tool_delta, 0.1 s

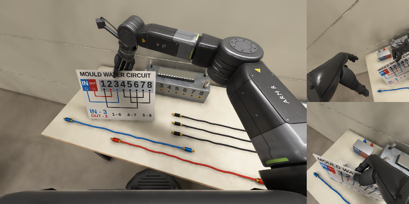R -171 360 436, -47 80 -37, 0 42 91, 0, tips 15 39 124, 21 50 126, 5 51 124, -13 50 123, -28 50 110. L -355 39 366, 0 100 0, 0 0 -100, 96, tips 15 12 123, 24 -105 124, 6 -106 125, -10 -40 66, -21 -39 59. Base. Head 0 52. Camera 592, 0 79 61, 100 0 0

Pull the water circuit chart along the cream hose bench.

R500500499500500500500t506542475i497478489m500492497r501493497l501497499 L500500500t500500500i500500500m500500500r500500500l499500501 B500500500
